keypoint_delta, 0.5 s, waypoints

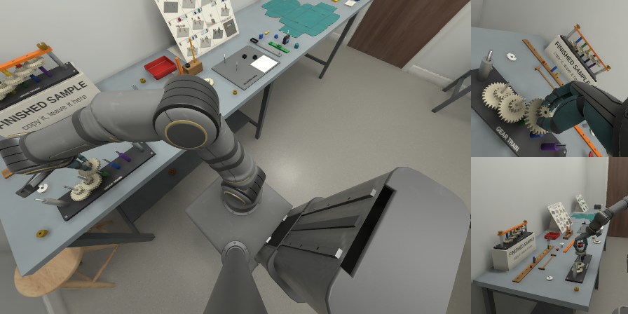R -463 443 192, 0 100 1, -78 -1 63, 18, tips 13 23 104, 21 53 105, 5 54 105. Base. Camera 551, 0 90 44, 100 0 0

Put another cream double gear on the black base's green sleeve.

R500506500488501509511501491t502515496i498491497m500493497 B500500500
